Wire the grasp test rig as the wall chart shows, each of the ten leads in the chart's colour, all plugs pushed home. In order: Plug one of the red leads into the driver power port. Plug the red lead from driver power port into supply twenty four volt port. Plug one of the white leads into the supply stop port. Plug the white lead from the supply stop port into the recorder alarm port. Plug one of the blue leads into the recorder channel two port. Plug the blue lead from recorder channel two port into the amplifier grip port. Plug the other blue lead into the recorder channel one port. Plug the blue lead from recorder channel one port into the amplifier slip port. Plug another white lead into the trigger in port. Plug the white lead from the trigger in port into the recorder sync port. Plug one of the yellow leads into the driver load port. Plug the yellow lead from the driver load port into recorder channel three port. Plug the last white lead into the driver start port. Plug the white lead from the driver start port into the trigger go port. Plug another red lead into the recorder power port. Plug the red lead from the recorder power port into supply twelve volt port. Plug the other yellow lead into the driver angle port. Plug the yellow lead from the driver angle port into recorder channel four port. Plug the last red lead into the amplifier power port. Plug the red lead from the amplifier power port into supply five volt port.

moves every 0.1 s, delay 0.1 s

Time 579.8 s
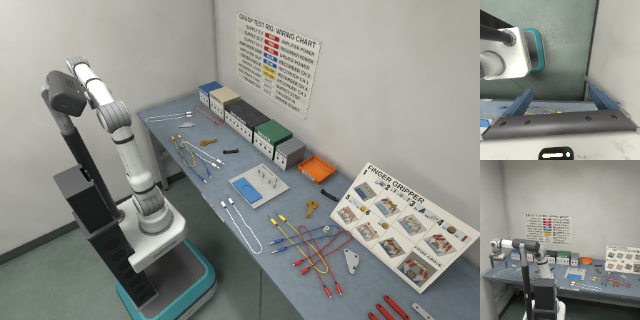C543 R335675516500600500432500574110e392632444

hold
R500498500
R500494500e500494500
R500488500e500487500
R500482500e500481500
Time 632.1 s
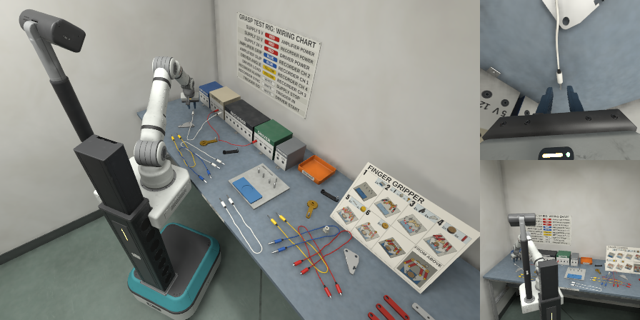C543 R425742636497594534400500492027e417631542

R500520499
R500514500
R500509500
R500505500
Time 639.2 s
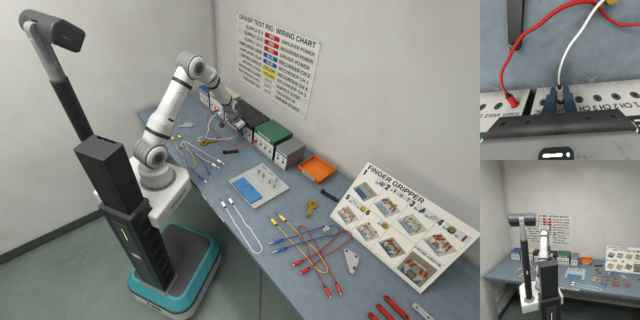C543 R508742564527594519442500582012e453614510

R513500508
R509500506
hold
R506500504
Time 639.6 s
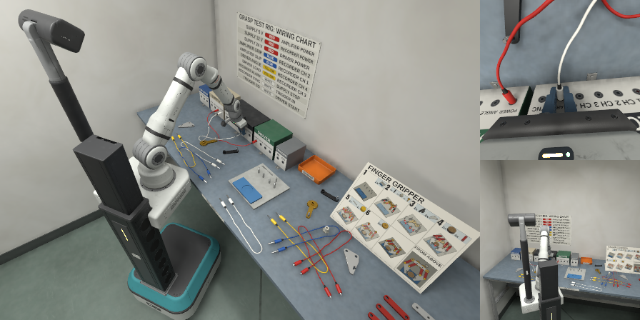C543 R510742566526595518442500582012e455615511

R505500503
R502500501
R499500499
R499500498
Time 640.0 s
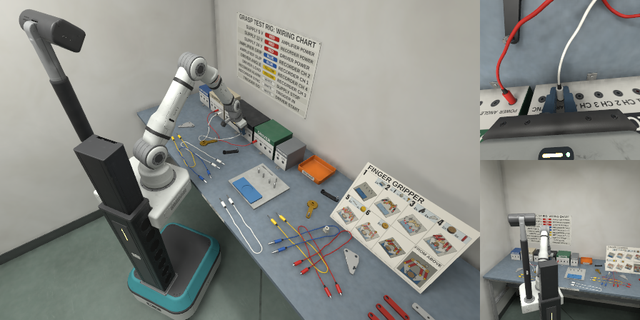C543 R510742566527594519442500582012e454615511

hold
hold
R499500498500500500516
hold
hold
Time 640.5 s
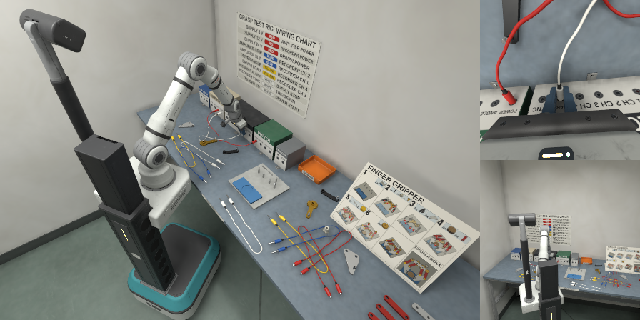C543 R510743566528594520442500582012e454614511

R499499499
hold
hold
hold
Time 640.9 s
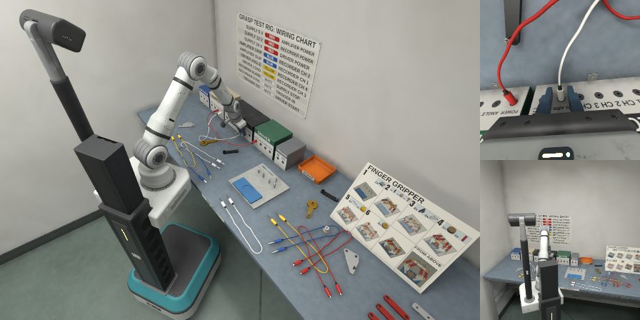C543 R510743565528594520442500582028e454614511

hold
R495486494
R491472485500502500500
R492466469500510500500
R497468457500517501500
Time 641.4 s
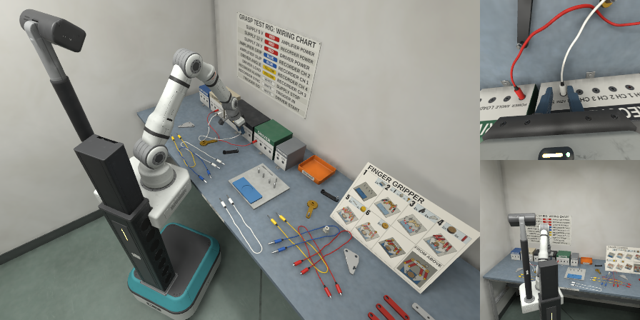C543 R507735560529594519445500584028e451610507

R504474450500524501500
R508480446499528500500
R511485445499530500500
R514488444499530500500
